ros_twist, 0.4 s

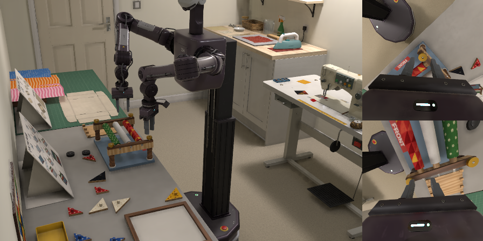R 411 -141 175, 0 -1 -100, 97 -23 0, 42. L 367 157 177, 0 0 -100, 73 68 0, 42. Base. Camera 934 1789 997, -37 -83 -41, -91 40 1

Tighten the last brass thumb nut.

right_twist: {linear: {x: -0.063, y: 0.000, z: 0.006}, angular: {x: 0.01, y: 0.01, z: 1.42}}
right_gripper: {position: 0.042}
left_twist: {linear: {x: 0.000, y: 0.000, z: 0.000}, angular: {x: 0.00, y: 0.00, z: 0.00}}
left_gripper: {position: 0.042}
cmd_vel: {linear: {x: 0.000, y: 0.000}, angular: {z: 0.000}}
